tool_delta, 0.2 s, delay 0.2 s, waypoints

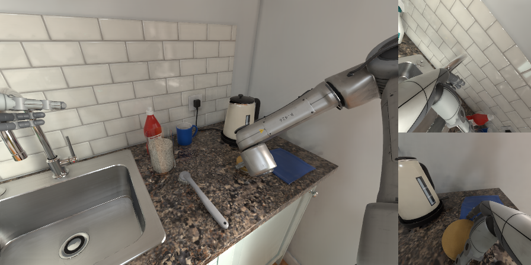R 209 438 544, -26 74 62, 93 3 36, 74, tips 9 -10 133, 17 112 134, 7 47 80, -11 43 71. L -345 132 359, 49 26 83, 85 -33 -40, 104, tips 9 10 133, 25 -112 135, 7 -113 135, -11 -113 131. Camera 466, 0 48 88, 100 0 0

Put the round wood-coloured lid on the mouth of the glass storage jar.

R502500502500500500499t500500500m500499501r500500500 L500499500500500500500
